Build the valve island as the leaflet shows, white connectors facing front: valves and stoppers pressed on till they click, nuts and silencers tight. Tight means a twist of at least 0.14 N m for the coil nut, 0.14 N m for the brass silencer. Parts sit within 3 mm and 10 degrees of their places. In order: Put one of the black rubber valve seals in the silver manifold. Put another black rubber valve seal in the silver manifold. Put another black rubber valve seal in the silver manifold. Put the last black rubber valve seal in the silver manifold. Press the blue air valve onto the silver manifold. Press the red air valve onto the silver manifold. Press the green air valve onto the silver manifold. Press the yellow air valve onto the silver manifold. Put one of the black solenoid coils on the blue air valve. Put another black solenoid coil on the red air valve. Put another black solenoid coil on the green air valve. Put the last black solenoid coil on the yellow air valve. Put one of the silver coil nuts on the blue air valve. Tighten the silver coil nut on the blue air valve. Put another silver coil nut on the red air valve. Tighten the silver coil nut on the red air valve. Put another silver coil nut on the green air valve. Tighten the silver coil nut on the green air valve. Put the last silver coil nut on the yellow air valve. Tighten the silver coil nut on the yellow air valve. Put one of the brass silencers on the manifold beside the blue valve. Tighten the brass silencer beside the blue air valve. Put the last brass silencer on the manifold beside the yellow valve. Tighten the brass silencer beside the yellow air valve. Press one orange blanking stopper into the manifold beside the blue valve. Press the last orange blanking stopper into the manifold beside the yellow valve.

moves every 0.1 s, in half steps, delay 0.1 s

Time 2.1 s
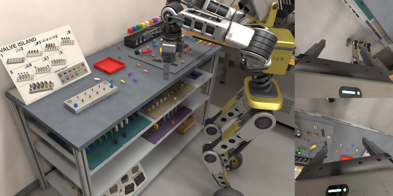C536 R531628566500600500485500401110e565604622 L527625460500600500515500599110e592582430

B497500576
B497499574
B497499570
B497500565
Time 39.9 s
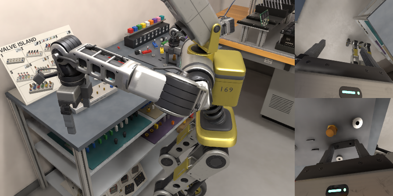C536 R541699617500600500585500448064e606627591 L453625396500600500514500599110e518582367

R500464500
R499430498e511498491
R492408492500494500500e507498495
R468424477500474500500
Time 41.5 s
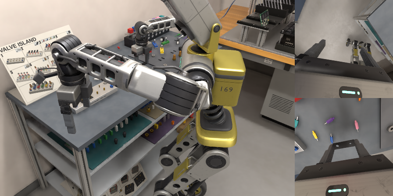C536 R492682579500600500568500573064e557623609 L453625397500600500514500599110e518582367

R412502431498432501500e387494479
R412504431499432503500e392494470
R414504432501434502500e396498462
R418504435500434500500e406502458
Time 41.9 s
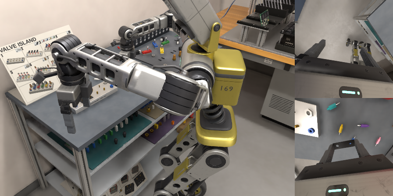C536 R472682563501600500523500597064e531623604 L453625397500600500514500599110e518581367

R419502437498432501500e414502452
R418504435499432503500e416502442
R414506432501434502500e417502433
R412506433501434502500e420502426
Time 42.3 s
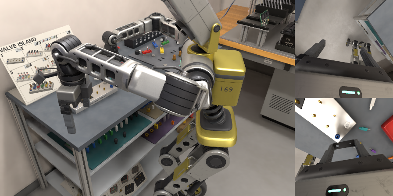C536 R454683548501600500471500596064e511623592 L453625397500600500514500599110e518582367

R415504439498434501500
R430510449498446501500
R449520463501462502500
R472524481501480502500
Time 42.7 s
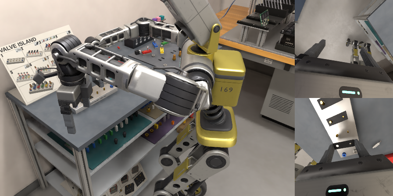C536 R436685534501600500430501572064e495624575 L453625397500600500514500599110e518582367

R491524495
hold
R501504502
hold
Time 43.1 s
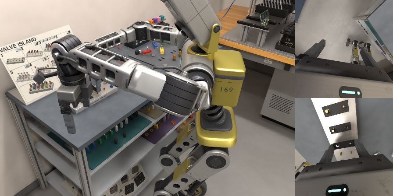C536 R433689532501600500424500565064e493627571 L453625397500600500514500599110e518582367

hold
R501508502
R503518501
R503518501
R503514501
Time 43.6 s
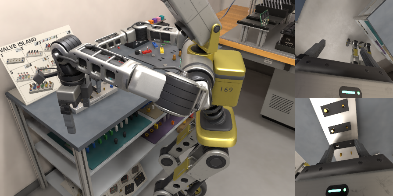C536 R433691532501600500424500566064e493627571 L453625397500600500514500599110e518582367

hold
hold
hold
hold
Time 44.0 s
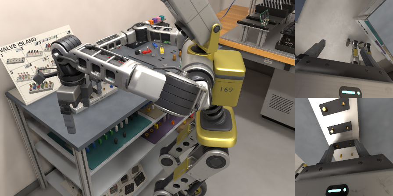C536 R434693532501600500424501566064e493628571 L453625397500600500514500599110e518582367

R500508500
R500514500
R500512500
hold
hold
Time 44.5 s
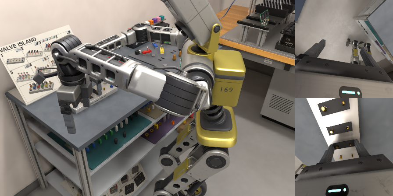C536 R434695532500600500424500566064e493629571 L453625397500600500514500599110e518582367

R500504500500500500514
R500504500500500500510
hold
hold
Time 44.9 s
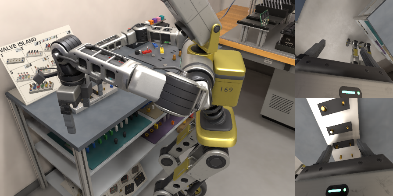C536 R434695532500600500425500566073e493629571 L453625397500600500514500599110e518582367

hold
hold
R500482500
R503460503500502500500
R514436518501516502500
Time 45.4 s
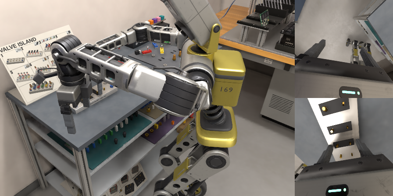C536 R434690532500600500425500566074e494627572 L453625397500600500514500599110e518582367

R530430535501534502497
R551452558503554503507
R568484577503570503500
R574496586502578504500
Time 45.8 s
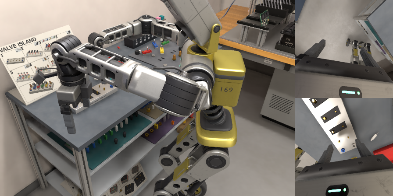C536 R442680542498600502449497586071e500622581 L453625397500600500514500599110e518582367

R576496585502580506500
R576498585502578506500
R577500587501578506500
R576500585501580506500
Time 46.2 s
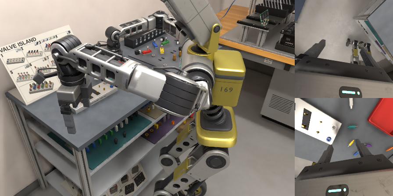C536 R461680564495600506515495599071e524622601 L453625397500600500514500599110e518582367

R575500583501580506500
R575498583499578509500
R577498582499578509500
R575498583499578509500
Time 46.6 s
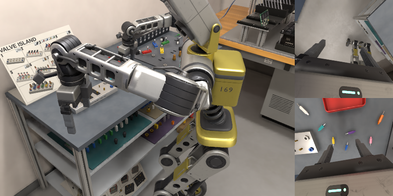C536 R478679582492599509569499572071e547623608 L453625397500600500514500599110e518582367

R572498582498578512500
R575498583498578512500
R576498585497576512500
R576500585497576512500e599508481 Le500498500
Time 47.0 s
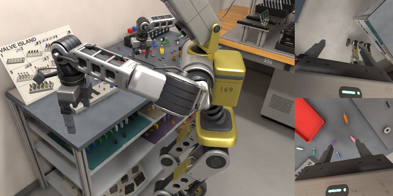C536 R494679601489599512597508521071e571623608 L453625397500600500514500599110e518582367

R577500582497578514500
R574500581496578515500
R576500581496576515500
R576500581494576516500
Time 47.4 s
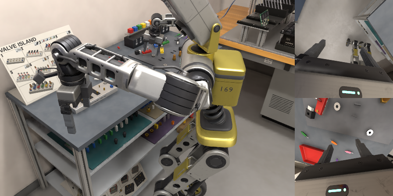C536 R511679619486598516591519462071e590625602 L453625397500600500514500599110e518582367

R577498582494576516500e556516467
R575498583495576518500
R573498584493576518500
R573498584493576518500
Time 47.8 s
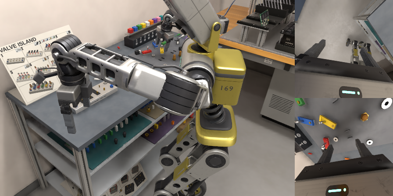C536 R525679636484597519557525422071e599628596 L453625397500600500514500599110e518581367

R570498583493574518500e520512485
R572498582492574521500e511516491
R573498584492574521500e508514492
R575500583492574521500e501510497
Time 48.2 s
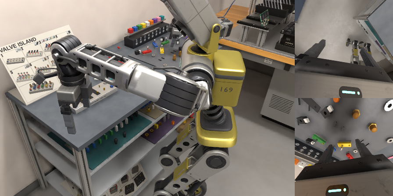C536 R543678657481595523493522403071e604631593 L453625397500600500514500599110e518582367

R577502582490574522500e494508502
R577498582490574522500e485504511
R572496580490572522500e475504517
R558506569493560518500
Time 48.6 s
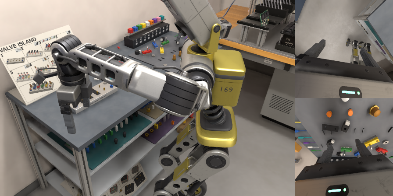C536 R558678673479594525444510418071e602632594 L453625397500600500514500599110e518582367

R542516552495544513500
R523522527497524508500
R506522508
R500514500
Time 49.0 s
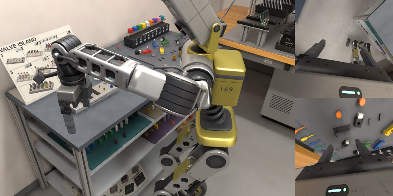C536 R566682682477593527423500436071e596632597 L453625397500600500514500599110e518582367

hold
R500502500
hold
R500502500
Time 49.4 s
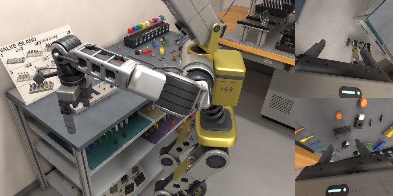C536 R566683682477593528423500436071e597633597 L453625397500600500514500599110e518582367

R502516495502500499500
R505534491504502500500
R503554497505502502500
R500566504504502500500e496530495
